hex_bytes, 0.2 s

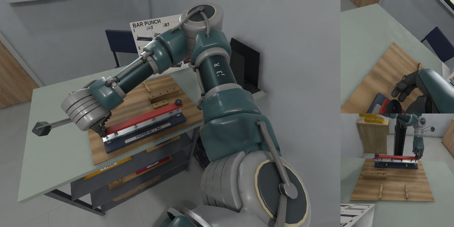R -244 438 303, 1 100 0, -48 0 88, 37, tips 14 21 124, 23 73 126, 6 72 125, -10 41 58, -22 41 53. Base. Camera 1348, 0 76 65, 100 0 0

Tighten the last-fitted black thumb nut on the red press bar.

7F87FB7FE81980530A9418008008008008008008037F48008027FE82C8057FC80F800800800
